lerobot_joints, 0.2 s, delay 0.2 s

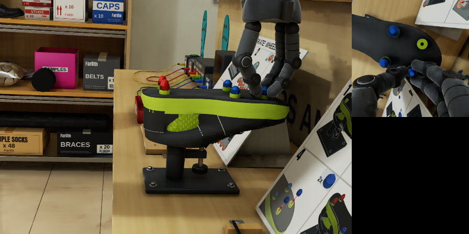R joints 146 23 -129 94 -76 49 132, 750 -170 210, 0 0 -100, 96 29 0, 4, tips 0 -15 177, 15 11 178, -15 11 178. Torso joints 325. Base. Camera 473 -968 359, 14 96 -26, 99 -13 7
{"j1.pos": 146.2, "j2.pos": 23.4, "j3.pos": -129.4, "j4.pos": 94.1, "j5.pos": -76.2, "j6.pos": 48.6, "j7.pos": 131.9, "grip.pos": 2, "thumb_x.pos": 0.0, "thumb_y.pos": -15.4, "thumb_z.pos": 177.1, "index_x.pos": 15.2, "index_y.pos": 10.7, "index_z.pos": 178.0, "middle_x.pos": -15.2, "middle_y.pos": 10.7, "middle_z.pos": 178.1, "t1.pos": 325.0, "forward.pos": 0.0, "left.pos": 0.0, "turn_left.pos": 0.0}

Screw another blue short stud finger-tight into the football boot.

{"j1.pos": 146.2, "j2.pos": 23.4, "j3.pos": -129.3, "j4.pos": 94.2, "j5.pos": -76.1, "j6.pos": 48.6, "j7.pos": 131.7, "grip.pos": 9, "thumb_x.pos": 0.0, "thumb_y.pos": -21.3, "thumb_z.pos": 177.4, "index_x.pos": 15.2, "index_y.pos": 16.5, "index_z.pos": 177.9, "middle_x.pos": -15.2, "middle_y.pos": 16.5, "middle_z.pos": 178.0, "t1.pos": 325.0, "forward.pos": 0.0, "left.pos": 0.0, "turn_left.pos": 0.0}
